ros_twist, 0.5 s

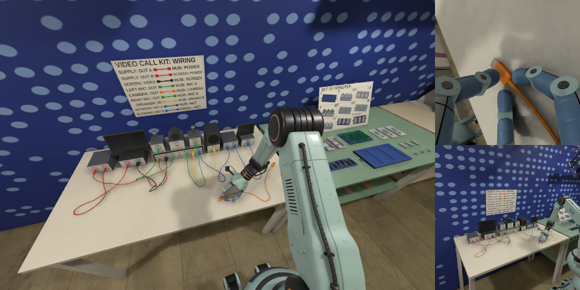R 391 65 16, -17 70 -70, 16 -68 -72, 18, tips 0 -18 147, 15 6 146, -15 5 146. Base. Head -14 44. Camera 52 190 731, 70 -17 -69, -24 -97 0

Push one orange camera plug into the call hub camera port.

twist: {linear: {x: 0.000, y: 0.000, z: 0.000}, angular: {x: 0.00, y: 0.00, z: 0.00}}
gripper: {position: 0.000}
thumb: {thumb_x: 0.000, thumb_y: 0.019, thumb_z: 0.000}
index: {index_x: -0.031, index_y: -0.019, index_z: -0.019}
middle: {middle_x: 0.035, middle_y: -0.020, middle_z: -0.018}
cmd_vel: {linear: {x: 0.000, y: 0.000}, angular: {z: 0.000}}
head: {pan: 0.00, tilt: 0.00}
